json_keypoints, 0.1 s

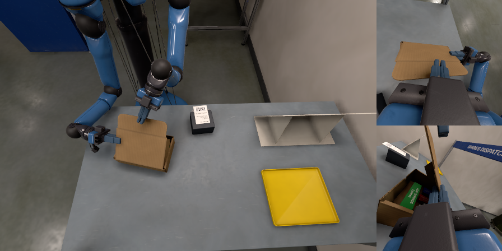R 494 -338 149, 68 74 3, 50 -48 72, 6. L 519 -210 267, 28 -65 -71, -78 -58 23, 4. Base. Camera 914 -224 894, -39 24 -89, 50 87 2
{"right": {"points": [413.1, -426.0, 146.3, 487.8, -331.4, 139.8, 500.9, -344.1, 158.8]}, "left": {"points": [486.0, -131.9, 351.7, 509.9, -216.8, 269.4, 528.3, -203.0, 264.0]}, "base": [0.0, 0.0, 0.000]}

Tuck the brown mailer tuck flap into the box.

{"right": {"points": [413.6, -427.0, 143.6, 489.2, -333.1, 138.8, 501.5, -345.6, 156.9]}, "left": {"points": [473.1, -152.0, 348.1, 495.0, -238.0, 266.1, 516.1, -222.5, 259.9]}}
